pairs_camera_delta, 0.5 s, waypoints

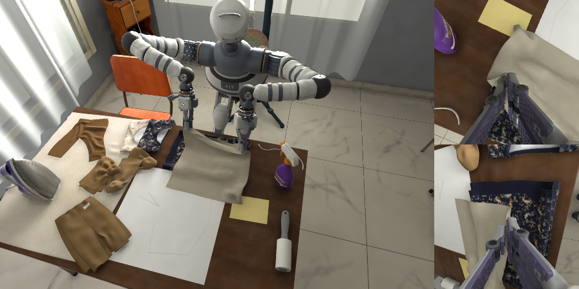R -134 -82 1270, -3 87 48, 28 -46 84, 2. L 108 11 1176, -3 89 46, -98 7 -21, 3. Camera 1064, -3 -62 -78

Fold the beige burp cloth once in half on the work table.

R: position x=+23 y=+13 z=+46 rotation rx=+2.0 ry=+0.3 rz=-0.4 grip=-2 | L: position x=+24 y=+17 z=+50 rotation rx=+4.6 ry=-8.5 rz=-5.7 grip=-3
